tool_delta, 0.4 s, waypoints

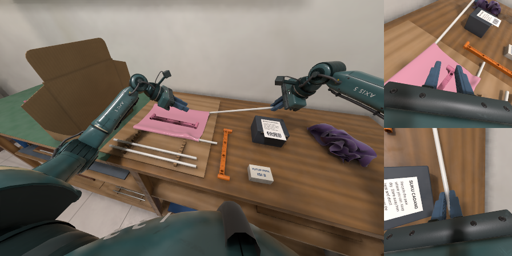R 367 312 488, -13 87 48, 11 -47 88, 9. L -31 316 496, 81 57 15, 19 0 -98, 30. Base. Head 15 42. Camera 431, 0 67 74, 100 0 0

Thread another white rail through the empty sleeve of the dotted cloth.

R527505508521500512491 L500500500 E500500
